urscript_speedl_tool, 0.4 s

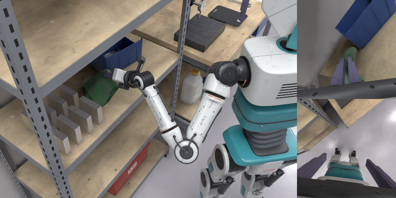R 473 662 1117, 0 100 0, 98 0 18, 128. L -150 896 991, -61 49 62, 76 59 28, 10. Camera 1949, 2 72 69, 100 -3 0

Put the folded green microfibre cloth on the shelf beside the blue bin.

speedl(in_tool([0.000, 0.000, 0.000, 0.00, 0.00, 0.00]), a=5) # right
rq_move(0) # right
speedl(in_tool([-0.020, 0.141, 0.015, 0.00, -0.03, 0.00]), a=5) # left
rq_move(245) # left
